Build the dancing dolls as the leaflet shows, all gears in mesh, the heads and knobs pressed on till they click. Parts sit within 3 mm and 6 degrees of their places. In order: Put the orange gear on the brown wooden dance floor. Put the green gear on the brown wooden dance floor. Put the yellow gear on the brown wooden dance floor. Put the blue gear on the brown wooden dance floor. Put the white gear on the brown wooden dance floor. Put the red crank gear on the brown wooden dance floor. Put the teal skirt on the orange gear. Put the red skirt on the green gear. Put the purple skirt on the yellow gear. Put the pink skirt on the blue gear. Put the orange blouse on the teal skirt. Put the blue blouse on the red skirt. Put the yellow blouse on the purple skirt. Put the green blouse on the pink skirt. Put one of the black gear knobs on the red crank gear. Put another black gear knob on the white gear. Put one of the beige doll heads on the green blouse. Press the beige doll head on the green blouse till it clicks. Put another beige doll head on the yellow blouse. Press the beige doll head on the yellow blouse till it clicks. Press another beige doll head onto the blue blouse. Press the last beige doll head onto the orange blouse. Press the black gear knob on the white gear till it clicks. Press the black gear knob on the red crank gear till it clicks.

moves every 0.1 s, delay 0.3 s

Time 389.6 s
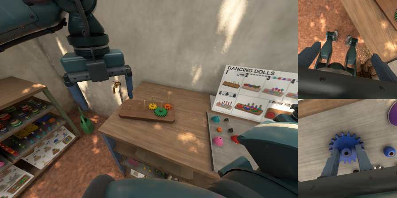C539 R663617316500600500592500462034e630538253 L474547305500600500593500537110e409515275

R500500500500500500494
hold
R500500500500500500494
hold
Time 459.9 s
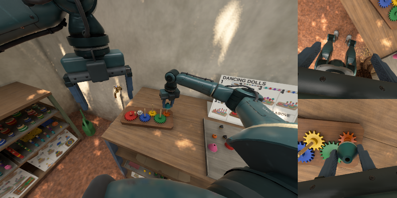C539 R534615370500600500599500516042e590560320 L474547305500600500593500537110e409515275

R500510499
R500508500
R500506501
R500505501
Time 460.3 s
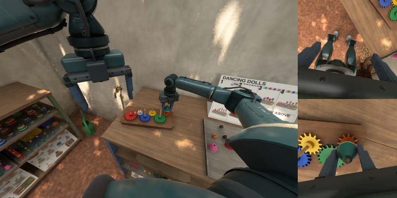C539 R534621370500600500599500516042e589562320 L474547305500600500593500537110e409515275

R500505500
R500505500
R500504500
hold
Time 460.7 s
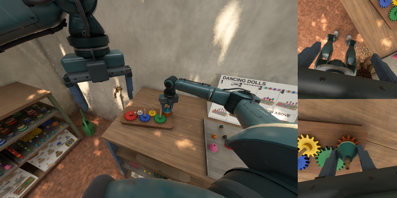C539 R534624370500600500599500516042e589563320 L474547305500600500593500537110e409515275

hold
hold
R500500500499500500514
R500500500499500500512
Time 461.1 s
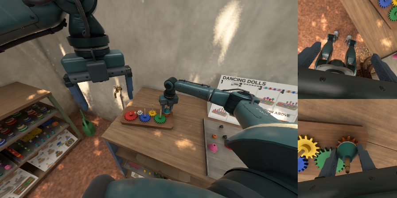C539 R534625370500600500599500516042e589564320 L474547305500600500593500537110e409515275

R500500500500500500500
hold
hold
hold
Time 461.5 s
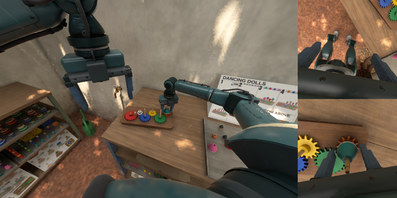C539 R534625370500600499599500516054e589564320 L474547305500600500593500537110e409515275

R500497500
R500493500
R501486500
R501479500
R500472500
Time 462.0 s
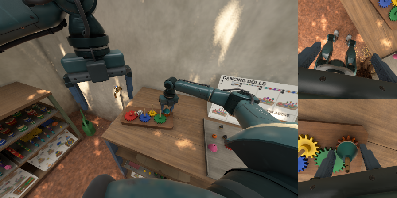C539 R534624370500600500599500516054e589564320 L474547305500600500593500537110e409515275

R499470499
R501471499
R503476498
R508484494
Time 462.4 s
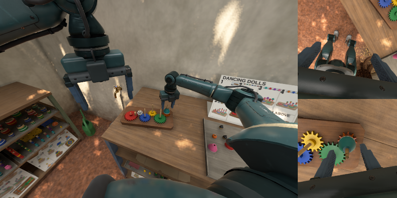C539 R534613370500600500599500516054e590560320 L474547305500600500593500537110e409515275

R514492489
R522498485500501500500
R528501483500502500504
R534504479500503500500
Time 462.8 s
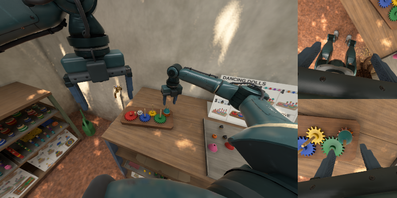C539 R536606368500600500599500516054e592557320 L474547305500600500593500537110e409515275

R538505475500504500500
R541505471499504500500
R541505469499505500500
R541505470500505500500
